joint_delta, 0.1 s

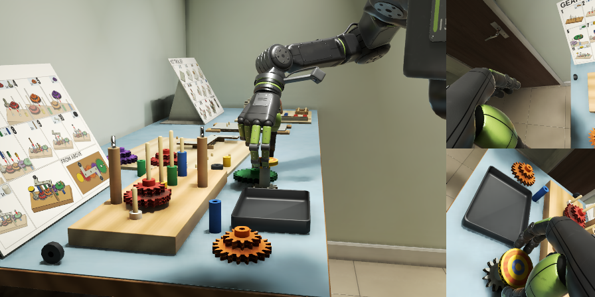R joints 119 125 -138 129 87 -54 -44, 245 -354 892, 0 0 -100, 67 74 0, 54, tips 14 12 124, 24 81 125, 6 81 125, -10 43 56, -22 42 51. L joints 108 6 -63 95 71 -115 80, 424 -45 1273, 0 0 -100, -100 0 0, 96, tips 15 12 123, 21 -106 124, 4 -106 125, -13 -107 122, -28 -104 102. Torso joints 472. Base. Camera 665 493 1108, -35 -91 -20, -93 36 0

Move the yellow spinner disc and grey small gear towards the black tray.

R500500500500500500500514t501493500i500507500m500506500r500498504l501497504 B500500500
